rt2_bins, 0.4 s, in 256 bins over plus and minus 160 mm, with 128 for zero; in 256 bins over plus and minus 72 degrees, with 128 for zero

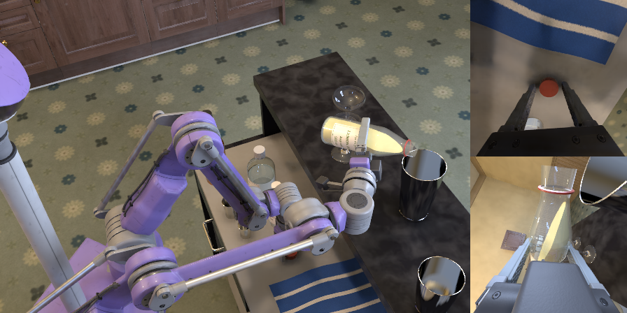R 423 548 444, -19 98 -7, 19 -3 -98, 67. L 264 441 15, 0 0 -100, -42 -91 0, 54. Camera 623 -348 1357, -37 58 -73, 89 44 -10

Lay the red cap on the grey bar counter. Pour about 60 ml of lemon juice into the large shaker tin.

0 128 127 134 130 135 128 72 126 127 172 128 128 128 82
